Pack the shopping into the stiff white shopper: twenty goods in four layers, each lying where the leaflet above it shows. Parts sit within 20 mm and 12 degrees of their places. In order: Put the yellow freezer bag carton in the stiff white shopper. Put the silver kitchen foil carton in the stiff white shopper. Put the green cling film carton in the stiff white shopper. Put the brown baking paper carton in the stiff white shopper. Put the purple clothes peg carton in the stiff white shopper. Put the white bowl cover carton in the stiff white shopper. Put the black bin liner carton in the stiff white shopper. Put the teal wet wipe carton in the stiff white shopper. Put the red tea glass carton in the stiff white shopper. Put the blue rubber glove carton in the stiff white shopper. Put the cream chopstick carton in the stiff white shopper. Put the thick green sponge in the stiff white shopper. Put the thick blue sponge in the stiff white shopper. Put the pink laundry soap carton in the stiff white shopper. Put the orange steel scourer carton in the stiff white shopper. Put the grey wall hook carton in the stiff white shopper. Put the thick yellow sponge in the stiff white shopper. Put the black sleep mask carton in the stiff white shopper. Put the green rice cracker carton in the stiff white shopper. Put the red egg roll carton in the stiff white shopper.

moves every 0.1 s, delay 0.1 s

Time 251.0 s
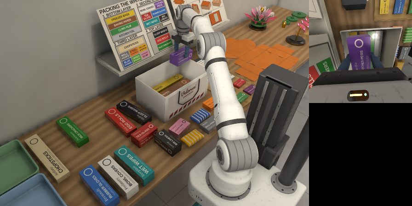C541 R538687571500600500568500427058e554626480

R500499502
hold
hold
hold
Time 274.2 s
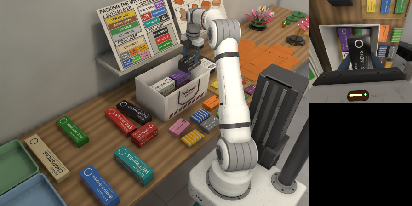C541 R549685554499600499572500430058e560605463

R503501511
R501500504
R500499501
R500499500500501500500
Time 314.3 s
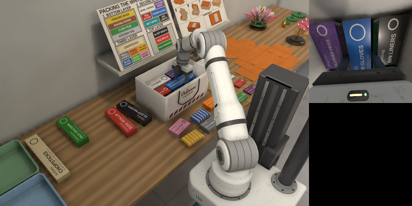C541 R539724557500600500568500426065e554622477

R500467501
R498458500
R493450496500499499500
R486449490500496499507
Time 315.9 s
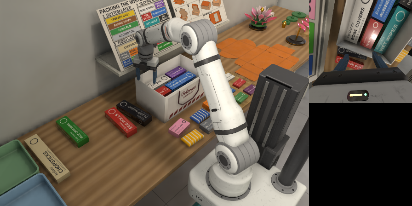C541 R489695520501600501595499467072e536600448

R453504465500486500500
R453505465500486500500
R453506465500486501500
R453507465500486501500
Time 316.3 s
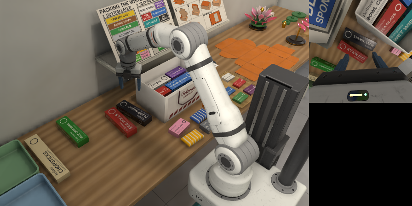C541 R470697506501600502599499487072e528600442

R454508465500487501500
R454509465500487500500
R454510465500486500500
R454511465500486500500
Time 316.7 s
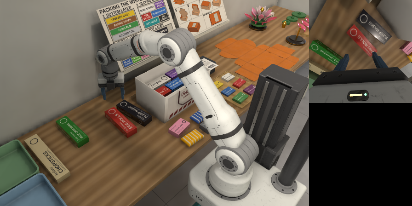C541 R452700492501600503600499505072e518603437

R454512465500486501500
R454513466500486501500
R454513466501486501500
R455513466501487500500
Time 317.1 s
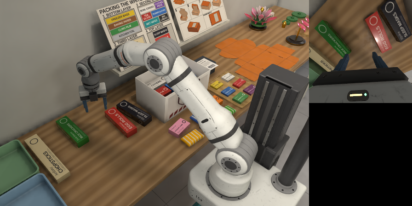C541 R433705478500600503597499525072e508608433

R454513465500487501500
R454513466500486501500
R454513466500486501500
R454513465500486500500
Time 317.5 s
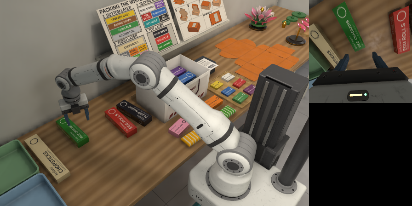C541 R415710464499600504590499543072e496617428

R454514465500486501500
R454514466500486501500
R455513466500487501500
R456512468500488501500
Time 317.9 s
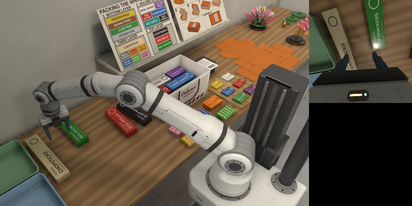C541 R396715450498600503580500560072e485631422

R465510474500490501500
R476507483500493501500
R488503491500496501500
R494502496
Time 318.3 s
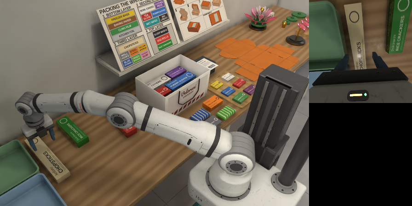C541 R384719440497600503572500569072e476650417

R498500499500499500500
hold
hold
R500500500
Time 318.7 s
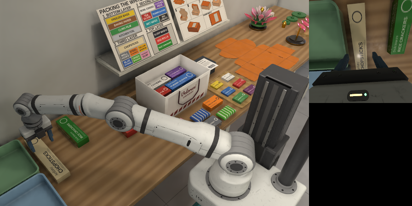C541 R383719440497600503571500570072e475653416

hold
hold
R500512500
R500526500
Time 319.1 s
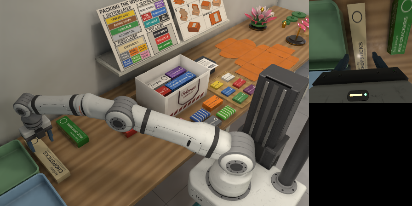C541 R382720440497600503571500570072e475654416

R500542499500501500500
R500547499
R501541499
R500529500
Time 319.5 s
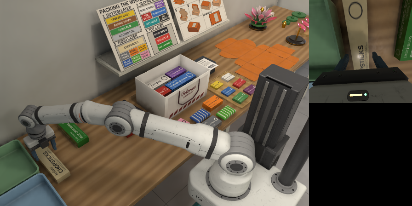C541 R382736439497600503572500570072e473659417

R500514500
R500505500
hold
R500500500501500500480
hold
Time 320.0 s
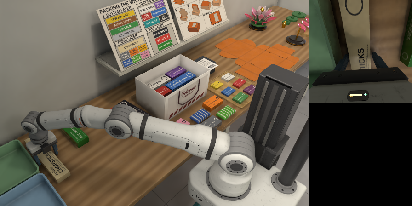C541 R382741439497600503572500570072e473663417

R500500500500500500500
hold
hold
hold
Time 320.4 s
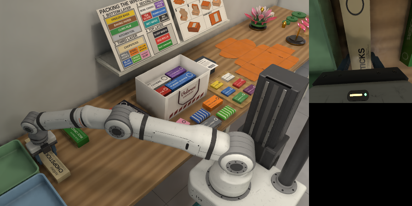C541 R382742439497600504572500570060e473663417

R500498500
R500487500500500500490
R500475500
R500467500
R500469500
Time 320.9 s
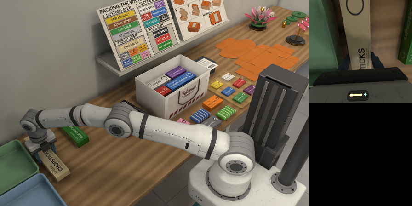C541 R382737439497600504572500570059e473661416

R500480500
hold
hold
R500499500
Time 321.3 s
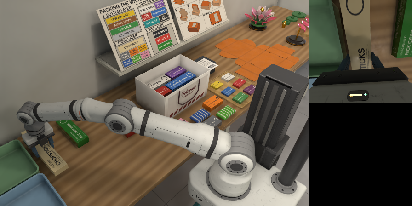C541 R383729439497600504572500570059e474656416

hold
R504495501500502500500
R511491503500505500500
R522482506500510501500
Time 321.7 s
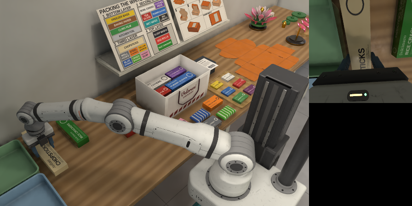C541 R383729439497600504572500569059e474655416

R535473508500515501500
R542467509500519500500
R545466509500520499500
R545467511500521499500
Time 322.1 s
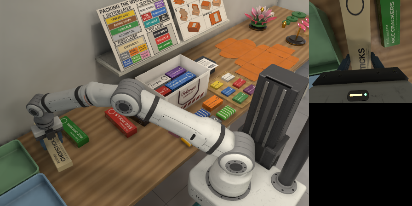C541 R395720442497600504584501554059e482633417

R546467513500521499500
R547468515500521500500
R547470518500520500500
R547471521500520499500
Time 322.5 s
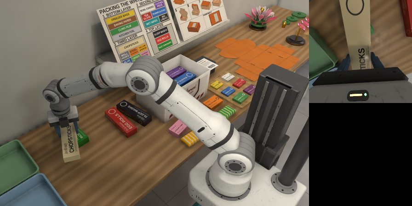C541 R413707447498600505596501527059e496613418

R548473525500520499500
R548476528500520499500
R547478531500519500500
R546480534500518499500
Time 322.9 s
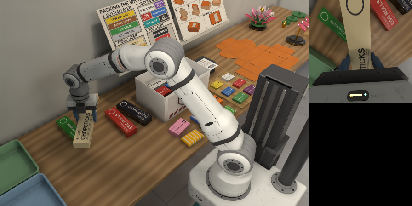C541 R432697457500600505600501500059e510600420

R545483537500517499500
R543486539500516499500
R542489541501515500500
R541492543501515500500
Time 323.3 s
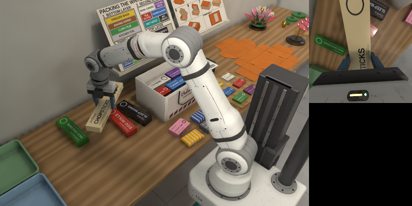C541 R451690471501600504597500475059e522594424

R540494545500514499500
R538496546500513499500
R537498547500511500500
R536499547501511500500
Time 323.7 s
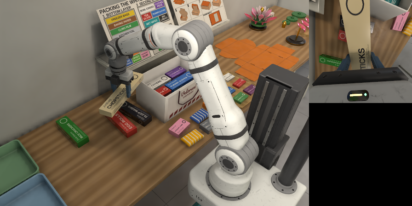C541 R467688489502600504590500457059e529593430

R536499548501511500500
R536499548501511499500
R536499548500511500500
R536499547500511500500
